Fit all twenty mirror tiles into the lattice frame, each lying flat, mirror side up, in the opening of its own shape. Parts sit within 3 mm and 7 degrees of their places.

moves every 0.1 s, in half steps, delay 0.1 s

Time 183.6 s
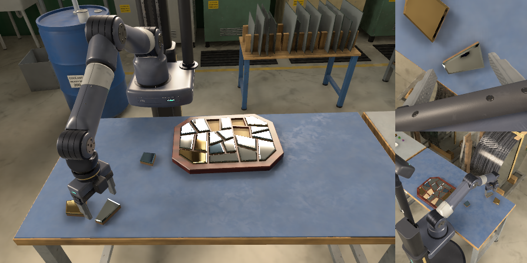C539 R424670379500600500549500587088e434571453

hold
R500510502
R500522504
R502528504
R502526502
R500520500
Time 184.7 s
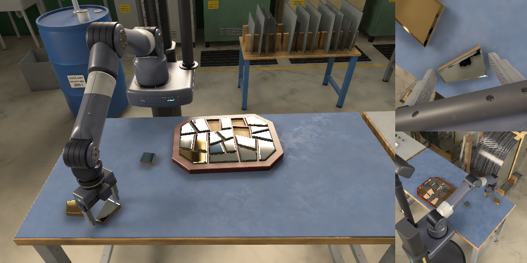C539 R425678379500600500549500587088e434575451

hold
hold
hold
hold
R498486502
R500468504
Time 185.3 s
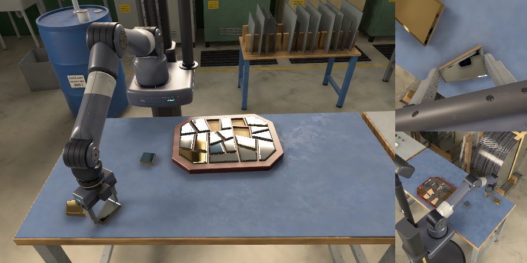C539 R425678379500600500549500587075e434575451

R511440515500498500500
R524422529500496500500
R538428546500494500500
R553450563500490500500
R568472581500488500500
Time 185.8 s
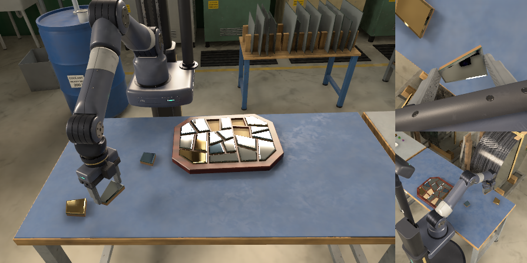C539 R431662387500600500546500589075e437561457

R577488592502486500500
R583496598502484498500
R583498598500484498500
R583498600500486500500
R583498600502486500500
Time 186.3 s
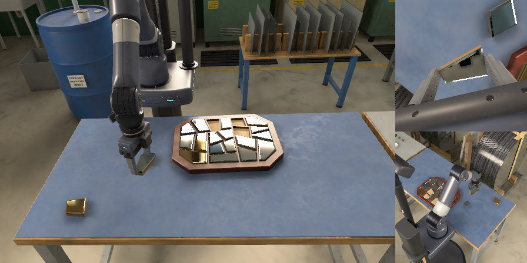C539 R453660412500600499533501594075e448544471

R581500598502484500500
R581504598502484498500
R581504600500484498500
R583504600500486500500
R585504594502486500500
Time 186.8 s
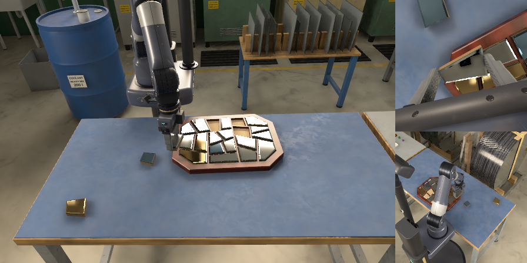C539 R476661439499600499519501598075e460534485

R587504592502484498500
R585506594502484498500
R581508592500486498500
R574508584500488498500
R564510571502488498500
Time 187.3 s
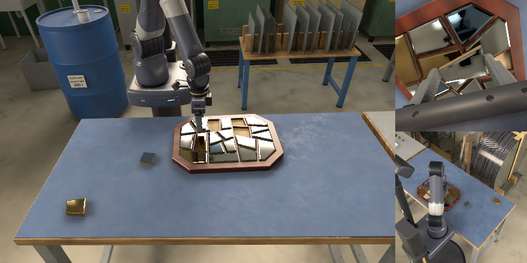C539 R499663464499600499505501600075e472531497

R547522552502490500500
R532532538502494500500
R519528523
R511520513500498498500
R504510506
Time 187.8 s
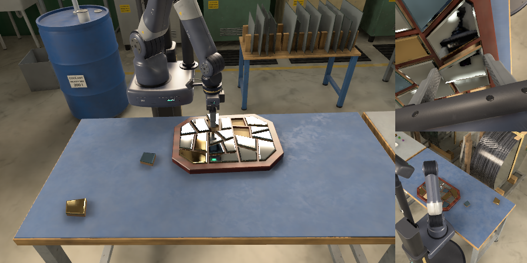C539 R509669476499600500499500600075e482534500

hold
hold
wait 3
R498498498
hold
hold
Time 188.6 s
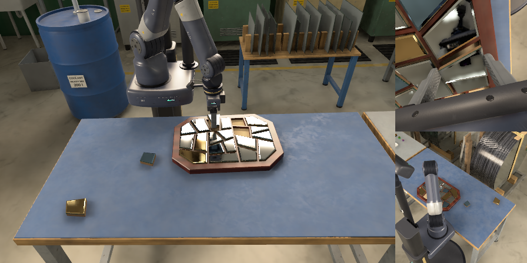C539 R510670476500600500498500600075e484534500

hold
R496504502
R494508504
R494510502
R496512502
R496510502
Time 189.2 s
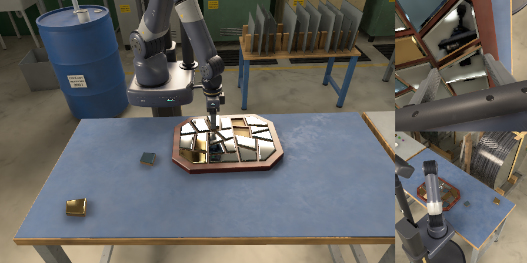C539 R509672476500600500498500600075e484535499

R498506500
R498502500
hold
hold
hold
R498500500500500500514
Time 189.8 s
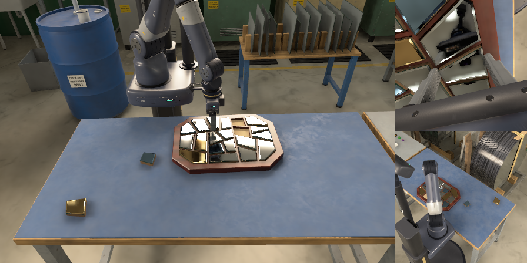C539 R509674476500600500498500600075e486536498

R498500500500500500504
hold
hold
hold
hold
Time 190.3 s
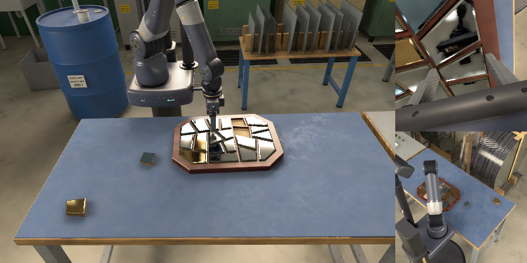C539 R509674476500600500498500600079e486536497

hold
R498484502
R498470502500502500460
R496470500500510500460
R496476500500518500460
R494480500500530500500
R490484501500542500500
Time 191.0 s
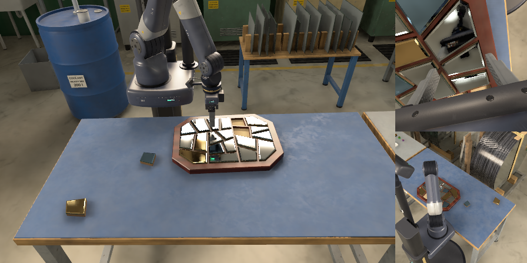C539 R509668476500600500506500600079e482533501

R486492501500554500500
R484498501500562500500
R484498501500566500460
R484498501500568500460
R484502501500566500460
